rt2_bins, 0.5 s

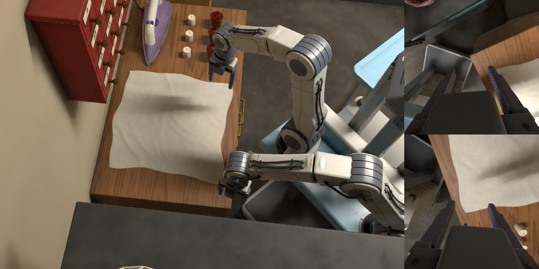R 334 -510 145, 1 0 -100, 43 -90 0, 62. L 571 -175 138, 0 1 -100, 43 -90 -1, 62. Camera 926 70 1440, -29 -32 -90, -78 63 2

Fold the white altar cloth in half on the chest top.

0 105 109 85 128 128 167 76 114 76 87 127 128 167 76
